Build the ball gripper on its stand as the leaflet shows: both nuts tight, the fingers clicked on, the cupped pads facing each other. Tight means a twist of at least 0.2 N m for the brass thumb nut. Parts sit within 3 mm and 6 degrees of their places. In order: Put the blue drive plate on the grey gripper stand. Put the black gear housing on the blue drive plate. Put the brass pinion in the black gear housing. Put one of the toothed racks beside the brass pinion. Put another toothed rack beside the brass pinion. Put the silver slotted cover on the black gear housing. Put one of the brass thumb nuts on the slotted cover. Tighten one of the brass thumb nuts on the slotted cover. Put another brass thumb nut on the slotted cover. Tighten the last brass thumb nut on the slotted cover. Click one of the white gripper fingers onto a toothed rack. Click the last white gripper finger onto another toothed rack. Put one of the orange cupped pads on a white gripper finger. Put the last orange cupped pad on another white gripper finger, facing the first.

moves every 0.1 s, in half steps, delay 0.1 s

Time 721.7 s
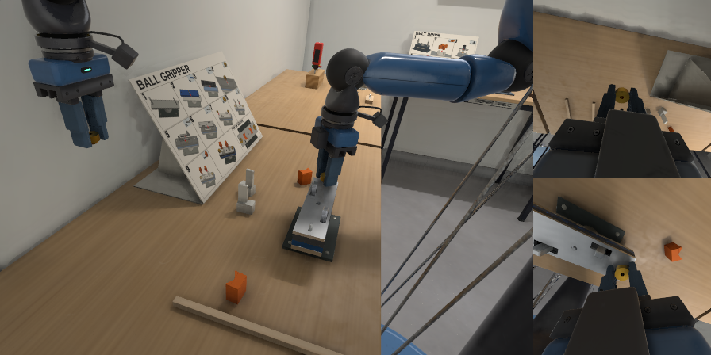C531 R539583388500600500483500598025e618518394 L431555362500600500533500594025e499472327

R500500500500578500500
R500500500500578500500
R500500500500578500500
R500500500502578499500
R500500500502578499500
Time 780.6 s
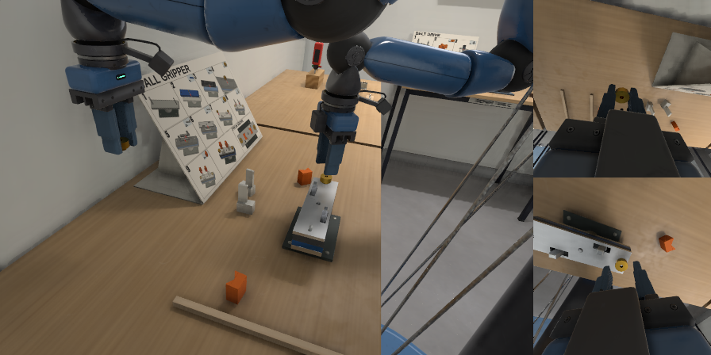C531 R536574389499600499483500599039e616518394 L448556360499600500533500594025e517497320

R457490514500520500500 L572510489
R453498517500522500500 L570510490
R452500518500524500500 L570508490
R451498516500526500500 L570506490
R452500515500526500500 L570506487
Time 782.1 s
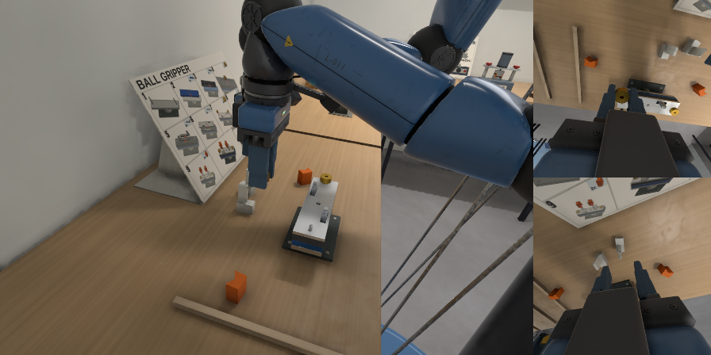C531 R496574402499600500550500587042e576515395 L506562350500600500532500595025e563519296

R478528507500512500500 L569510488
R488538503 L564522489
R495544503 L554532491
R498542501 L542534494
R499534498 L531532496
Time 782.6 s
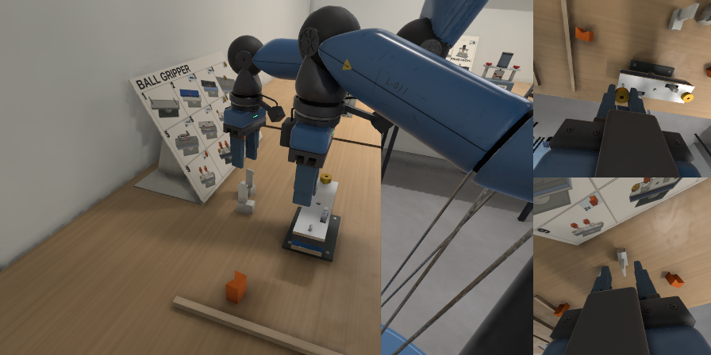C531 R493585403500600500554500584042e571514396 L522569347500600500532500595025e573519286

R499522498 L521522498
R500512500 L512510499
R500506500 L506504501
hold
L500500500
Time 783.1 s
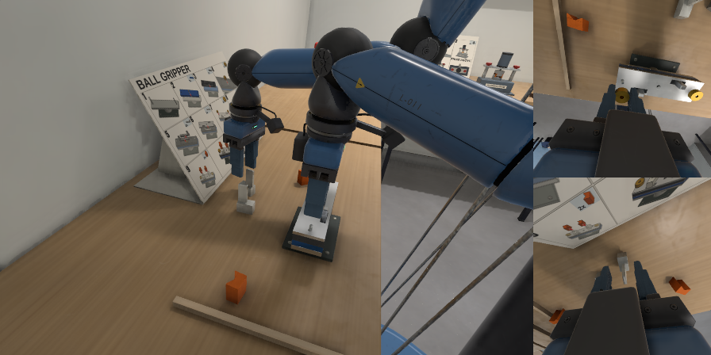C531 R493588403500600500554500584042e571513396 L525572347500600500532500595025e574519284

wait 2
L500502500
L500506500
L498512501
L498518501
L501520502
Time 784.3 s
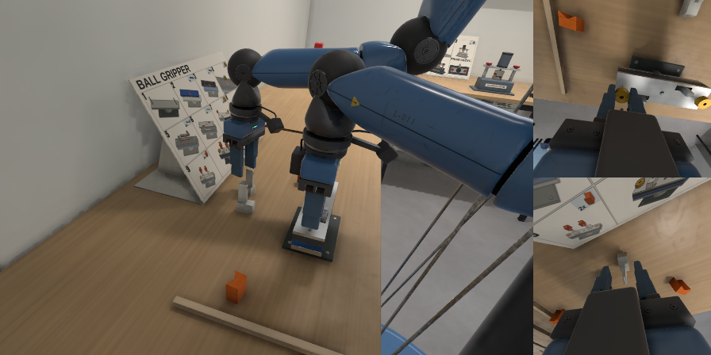C531 R493588403499600500554500584042e571513396 L525579347500600500532500595025e574519284

hold
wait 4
L500500500
L500502500
L500502500
L500504500
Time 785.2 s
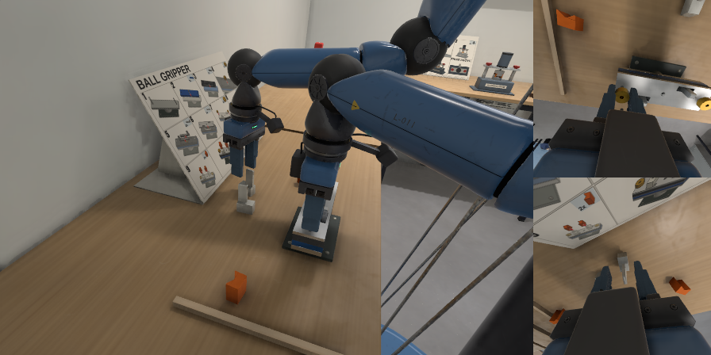C531 R493588403500600500554500584042e571513396 L525580347500600500532500595025e574519284

L500504500
L500502500
L500502500
L500504500
hold
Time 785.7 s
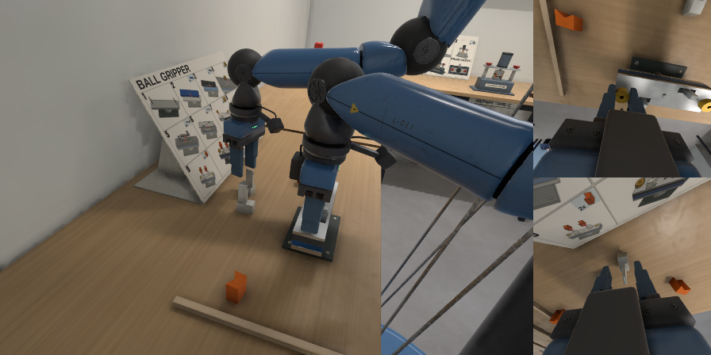C531 R493588403499600500554500584042e571513396 L525581347500600500532500595025e574519284

L500502500
L500502500
L500504500
L500504500
L500504500
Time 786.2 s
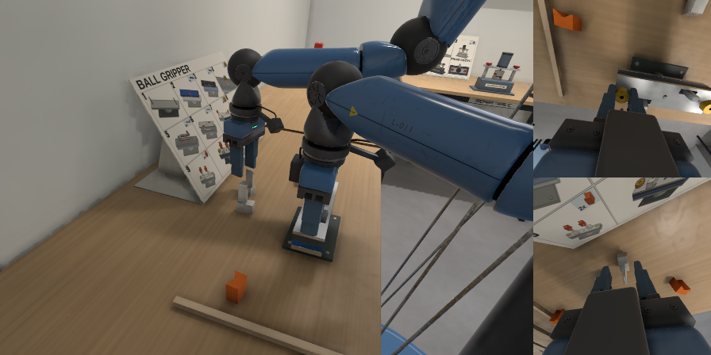C531 R493588403500600500554500584042e571513396 L525582347500600500532500595025e574519284

hold
L500502500
hold
L500502500
L500500500
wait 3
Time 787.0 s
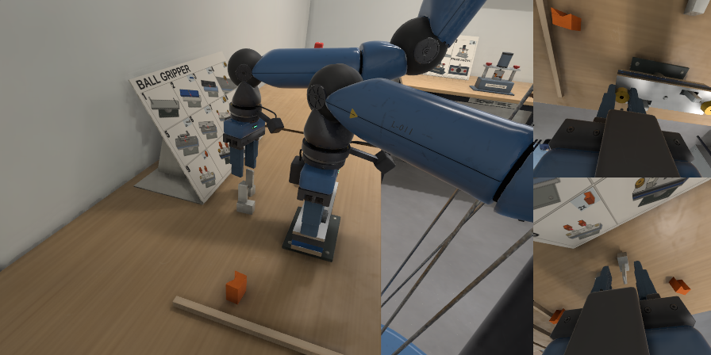C531 R493588403499600500554500584042e571513396 L525583347500600500532500595025e574519284

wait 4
L500502500500508500500
L500504500500522500500
L500504500500544500500
L500502500500566500500
L500502500500578500500
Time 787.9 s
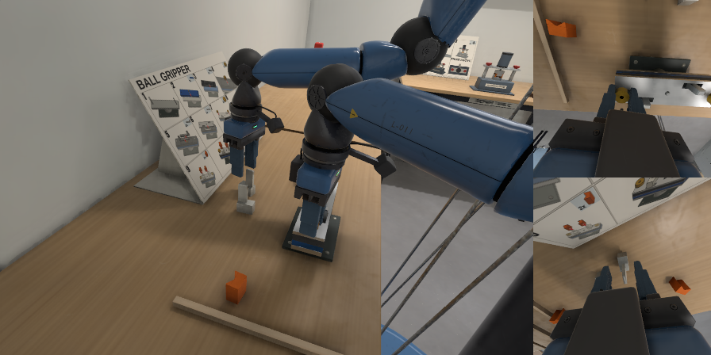C531 R493588403499600500554500584042e571513396 L525583347500600500554500584025e574519284

L500502500500582500500
L500504500500584500500
L500504500500586500500
L500502500500584500500
L500502500500584500500
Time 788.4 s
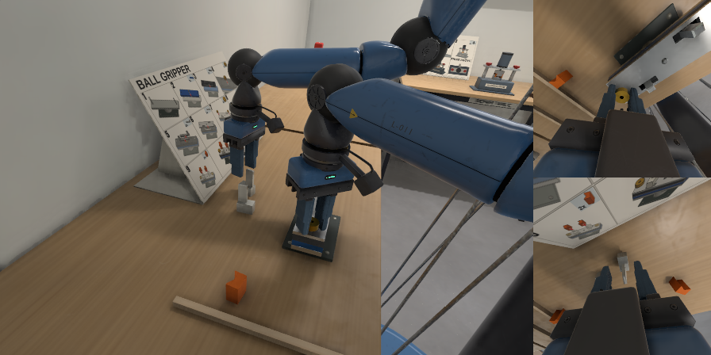C531 R493588403499600500554500584042e571513396 L525583347500600500598500521025e574519284

L500502500500586500500
L500502500500584500500
L500504500500584500500
L500504500500584500500
L500502500500584500500
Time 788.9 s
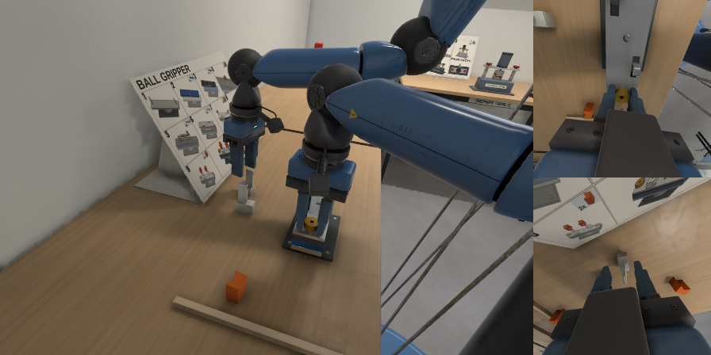C531 R493588403499600500554500584042e571513396 L525583347500600500583500444025e574519284

L500502500500584500500
L500502500500584500500
L500504500500584500500
L500502500500584500500
L500502500500584500500
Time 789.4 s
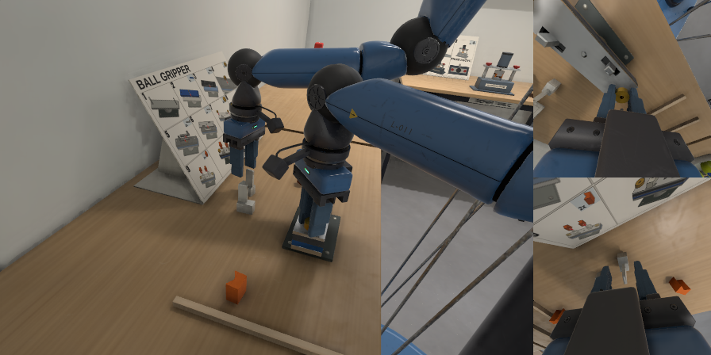C531 R493588403499600500554500584042e571513396 L525583348500600500518500402025e574519284

L498502501500582500500
L498504501500570500500
L498504501500554500500
L498502501500530500500
L498502501500510500500
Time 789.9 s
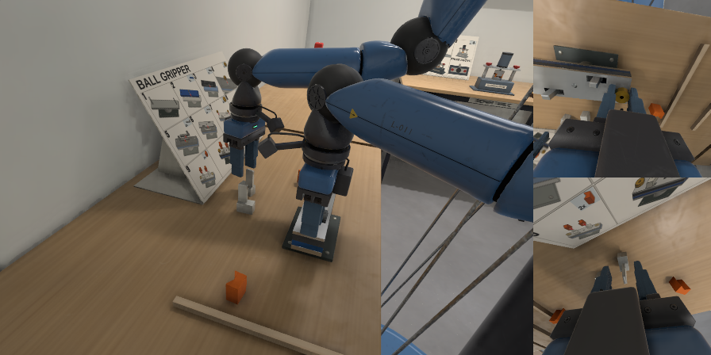C531 R493588403499600500554500584042e571513396 L525583348500600500457500410025e574519285

hold
hold
L498502501500500500506
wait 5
L500500500500500500515
hold
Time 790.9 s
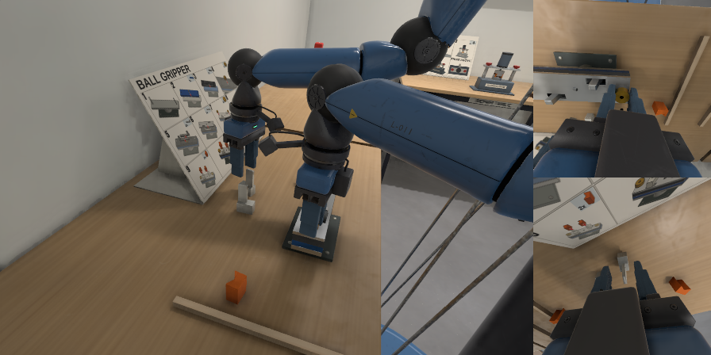C531 R493588403499600500554500584042e571513396 L525583348500600500455500411039e574519284

hold
hold
hold
L500500500500480500500
L500500500500436500500
L500498500500406500500
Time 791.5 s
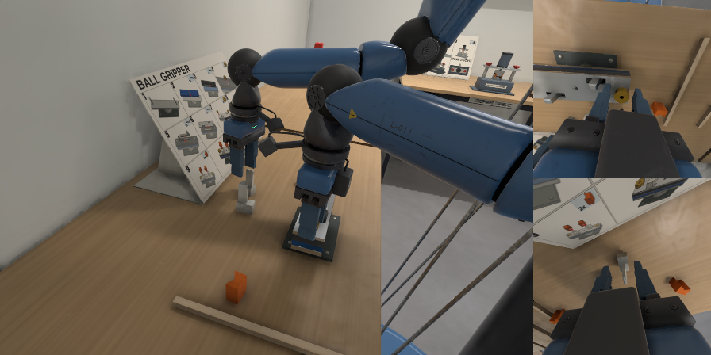C531 R493588403499600500554500584042e571513396 L525583348500600500467500405040e574519285

L500498500500396500500
L500500500500394500500
L502500499500394500500
L503500501500394500500
L501500502500394500500
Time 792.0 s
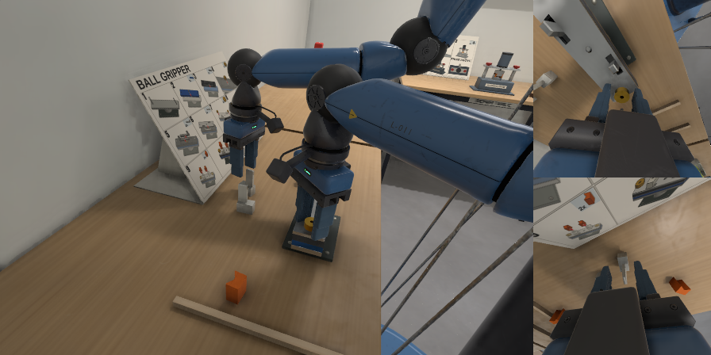C531 R493588403500600500554500584042e571513396 L525583347500600500562500421040e574519284

L500500500500394500500
L500500500500394500500
L500500500500394500500
L499500498500394500500
L501500497500392500500
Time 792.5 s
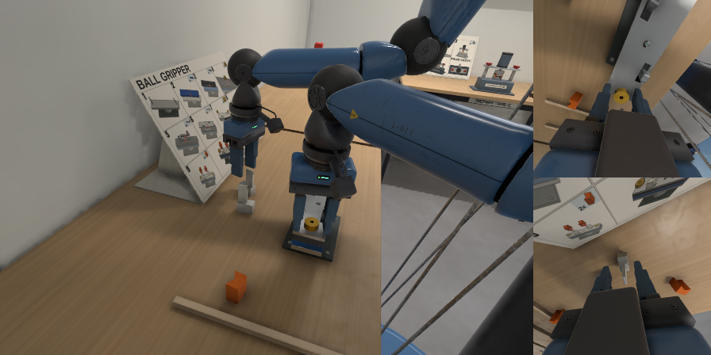C531 R493588403500600500554500584042e571513396 L525583347500600500599500512040e574519284

L502500499500394500500
L501498502502394499500
L500498500502402499500
L500500500500438500500
hold
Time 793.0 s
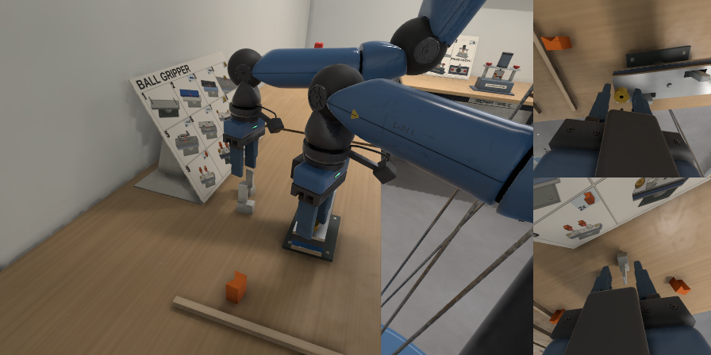C531 R493588403499600500554500584042e571513396 L525583347500600501548500588040e574519284

hold
hold
L499500498
hold
hold
hold
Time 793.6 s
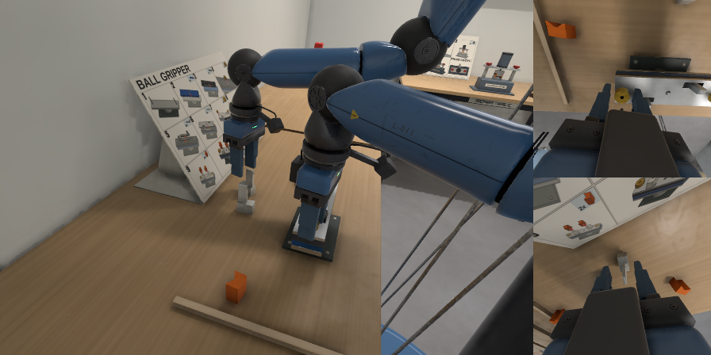C531 R493588403500600500554500584042e571513396 L525583347500600500545500589040e574519284

L500498500500500500497
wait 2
L501500502500500500497
hold
L500500500500500500497
hold
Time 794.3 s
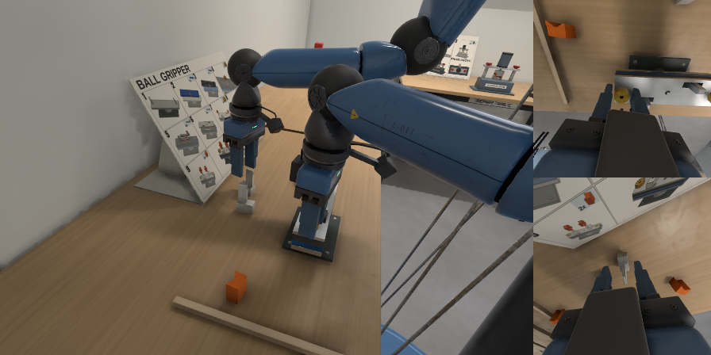C531 R493588403500600500554500584042e571513396 L525583347500600500545500589031e574519284

L500500500500500500497
hold
L500500500500500500497
hold
L500500500500500500497
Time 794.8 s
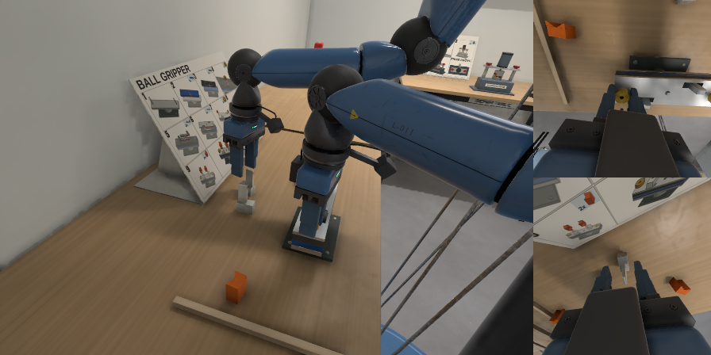C531 R493588403499600500554500584042e571513396 L525583347500600500545500589025e574519284

hold
L500500500500500500497
L500500500500500500497
L500500500500500500497
L500500500500500500497
L500500500500500500497
L500500500500500500497
L500500500500500500497
L500500500500500500497
L500500500500502500497
L500500500500512500497
L500500500500524500497
L500500500500530500497
L500500500500530500497
L500500500500530500497
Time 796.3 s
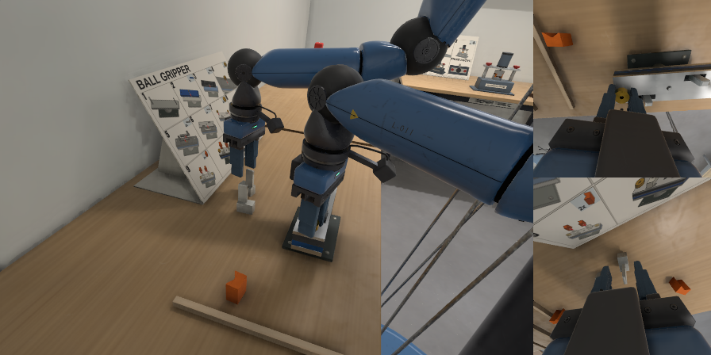C531 R493588403499600500554500584042e571513396 L525583347500600500561500580025e574519284

L500500500500530500497
L500500500500530500500
L500500500500530500500
L500500500500530500500
L500500500500530500500
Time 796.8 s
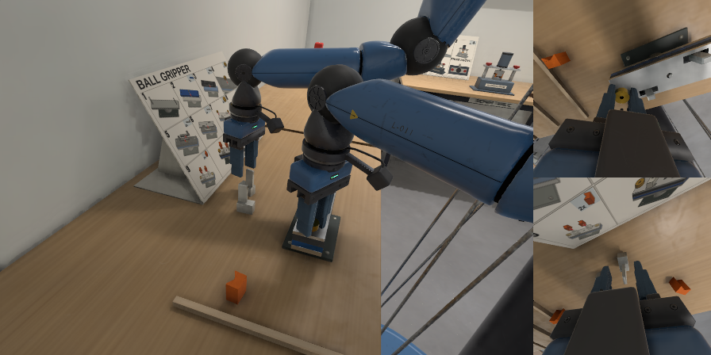C531 R493588403499600500554500584042e571513396 L525583347500600501581500559025e574519284

L500500500500530500500
L500500500500530500500
L500500500500530500500
L500500500500530500500
L500500500500530500500
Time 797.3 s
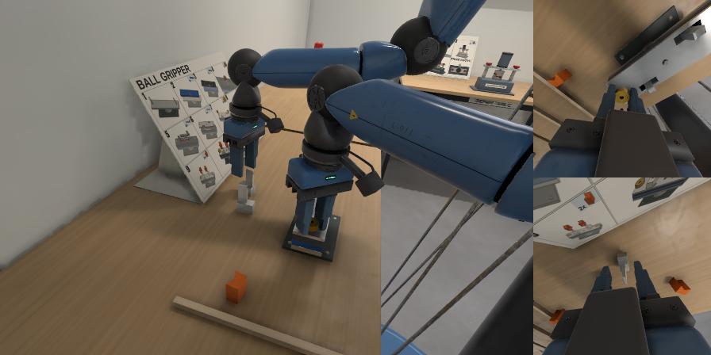C531 R493588403499600500554500584042e571513396 L525583347500600501594500533025e574519284

L500500500500530500500
L500500500500530500500
L500500500500526500500
L500500500500516500500
hold
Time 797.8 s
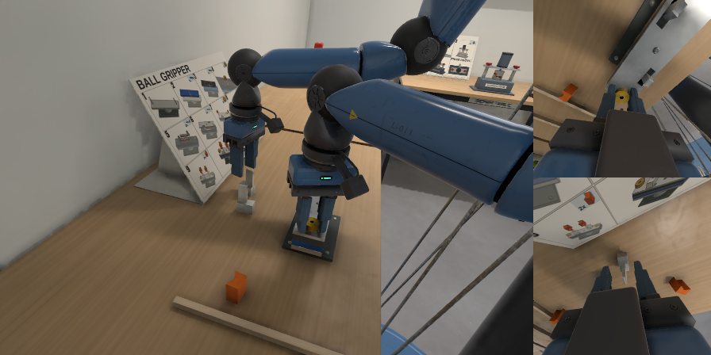C531 R493588403499600500554500584042e571513396 L525583347500600501600500507025e574519284

hold
L500500500500506500500
L500500500500532500500
L500500500500560500500
L500500500500572500500
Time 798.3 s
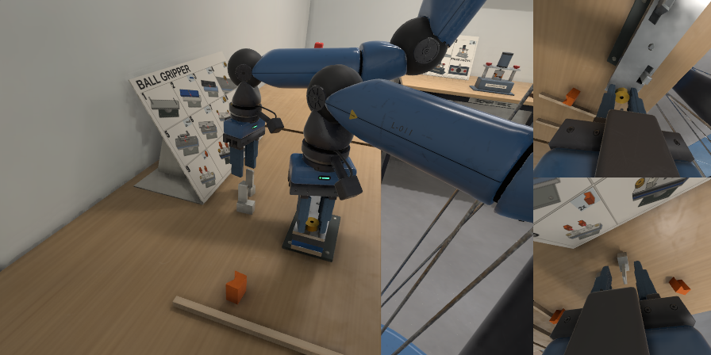C531 R493588403499600500554500584042e571513396 L525583347500600500599500489025e574519284

L500500500500572500500
L500500500500572500500
L500500500500574500500
L500500500500574500500
L500500500500574500500
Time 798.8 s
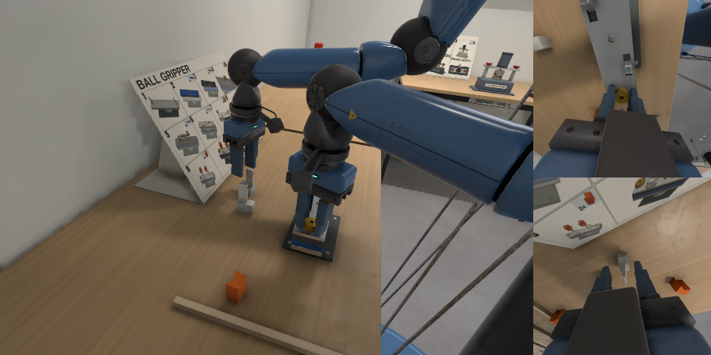C531 R493588403499600500554500584042e571513396 L525583348501600500568500427025e574519284

L500500500500574500500
L500500500500574500500
L500500500500574500500
L500500500500574500500
L500500500500574500500
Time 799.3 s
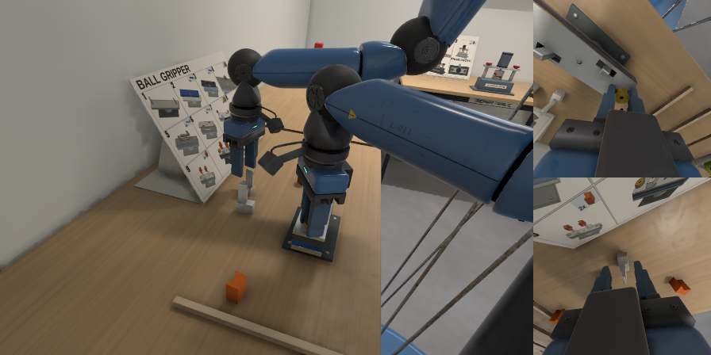C531 R493588403499600500554500584042e571513396 L525583348501600500504500400025e574519285

L500500500500556500500
L500500500500526500500
hold
hold
L500500500500500500514
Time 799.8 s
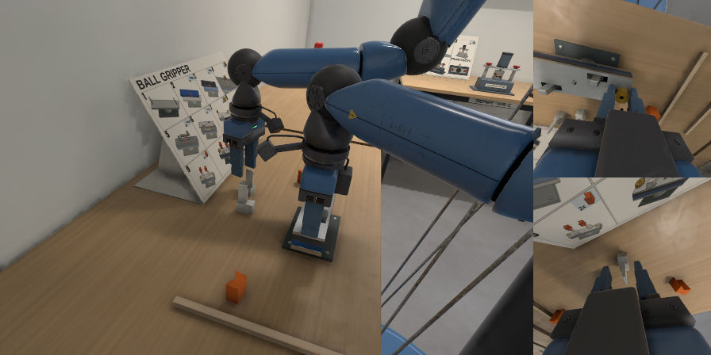C531 R493588403499600500554500584042e571513396 L525583348500600500471500404025e574519285

hold
hold
hold
hold
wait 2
L500498500500476500500
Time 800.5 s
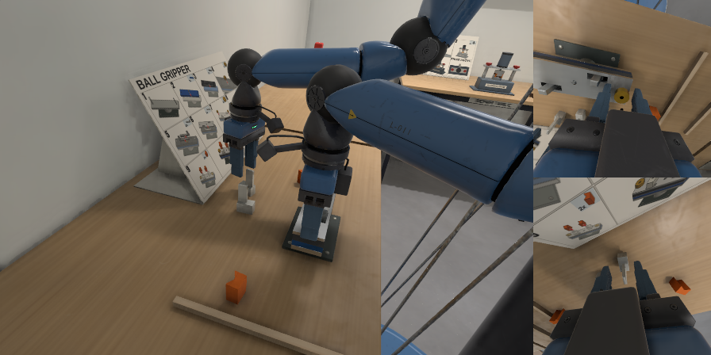C531 R493588403499600500554500584042e571513396 L525583348500600500471500404039e574519285

L500498500500432500500
L500500500500404500500
L500500500500396500500
L502500499500394500500
L502500499500394500500
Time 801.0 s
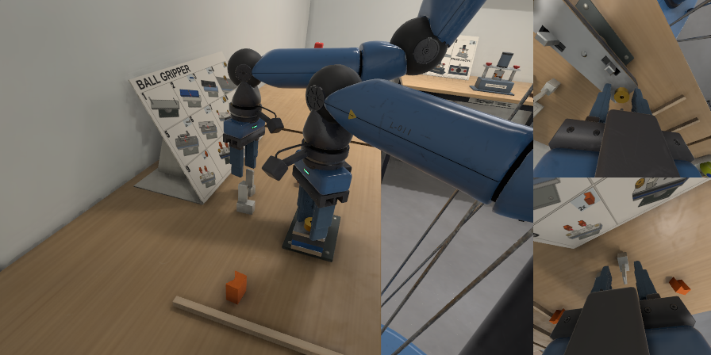C531 R493588403500600500554500584042e571513396 L525583348501600500553500415039e574519284

L501500502500394500500
L501500502500394500500
L500500500500394500500
L499500498500394500500
L499498498500394500500
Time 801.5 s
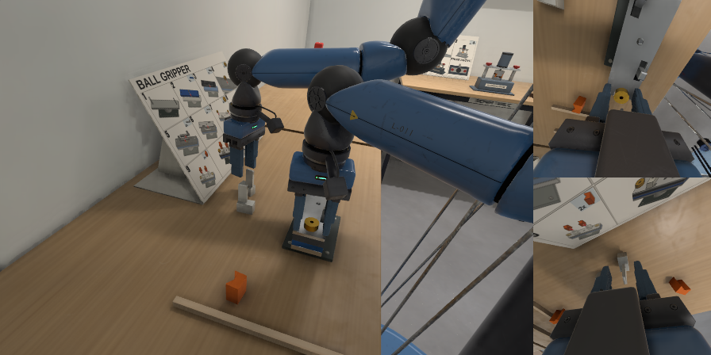C531 R493588403499600500554500584042e571513396 L525583347500600501600500500039e574519284

L500498500500394500500
L500500500500394500500
L500500500502394499500
L500500500502394499500
L500500500499404498500
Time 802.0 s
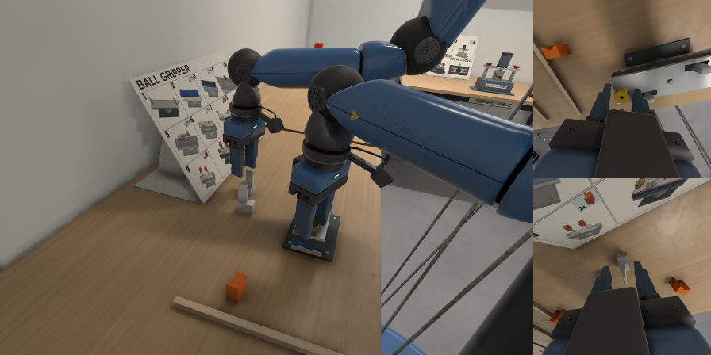C531 R493588403499600500554500584042e571513396 L525583347500600501552499586039e574519284

L500500500500444500500
L500500500500482500500
hold
hold
L503498501
hold
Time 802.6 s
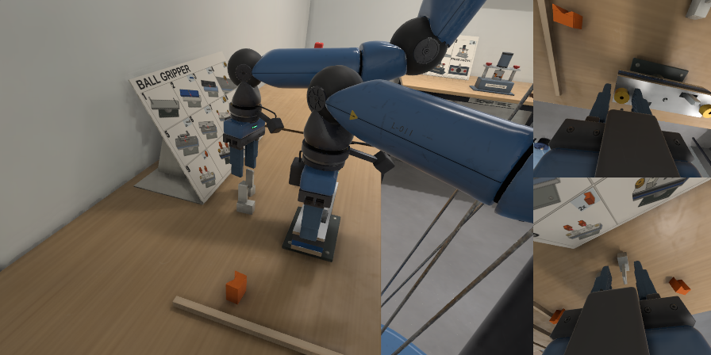C531 R493588403499600500554500584042e571513396 L525583347500600500529500596039e574519284

L500500500
hold
L500500500500500500497
L500500500500500500497
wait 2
L500498500500500500497
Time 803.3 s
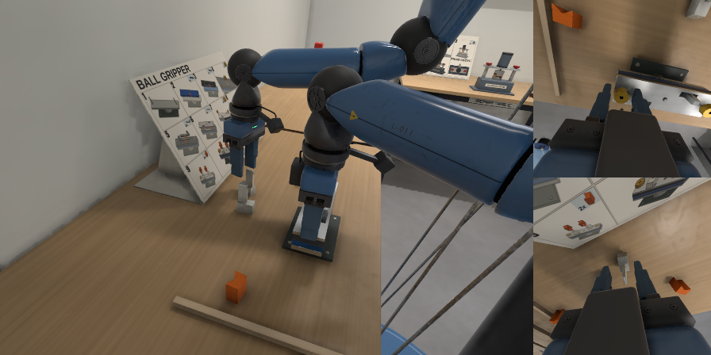C531 R493588403500600500554500584042e571513396 L525583347500600500529500596036e574519284

L500498500500500500497
hold
L502500499500500500497
hold
L500500500500500500497
